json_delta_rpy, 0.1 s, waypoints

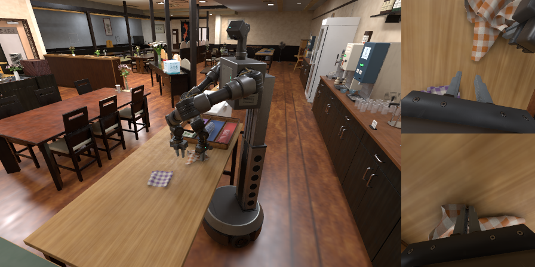R 298 61 13, 0 0 -100, 74 67 0, 6. L 460 118 102, -8 -12 -99, -82 57 0, 30. Base. Camera 534 1261 841, -16 -88 -45, -98 18 0

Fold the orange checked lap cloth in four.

{"right": {"position": {"x": -1.4, "y": -3.0, "z": -3.2}, "rotation": {"roll": 0.0, "pitch": 0.1, "yaw": -0.2}, "grip": 0.03}, "left": {"position": {"x": -0.3, "y": -0.4, "z": 0.1}}, "base": {"forward": 0.0, "left": 0.0, "turn_left": 0.1}}
